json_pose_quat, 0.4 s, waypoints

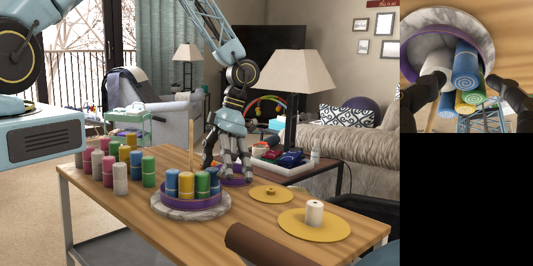R 572 -138 123, -28 12 -95, -39 -92 0, 58, tips 0 -42 176, 30 125 157, 0 40 178, -30 123 159. Camera -226 -736 473, 75 61 -24, 64 -77 1
{"arm": {"position": [0.572, -0.138, 0.123], "rotation": [0.030, -0.968, 0.197, 0.153], "gripper": 0.058, "thumb": [0.000, -0.042, 0.176], "index": [0.030, 0.125, 0.157], "middle": [0.000, 0.040, 0.178], "ring": [-0.030, 0.123, 0.159]}}

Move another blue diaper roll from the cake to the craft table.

{"arm": {"position": [0.573, -0.138, 0.112], "rotation": [0.030, -0.968, 0.198, 0.151], "index": [0.030, 0.124, 0.158], "ring": [-0.030, 0.125, 0.157]}}
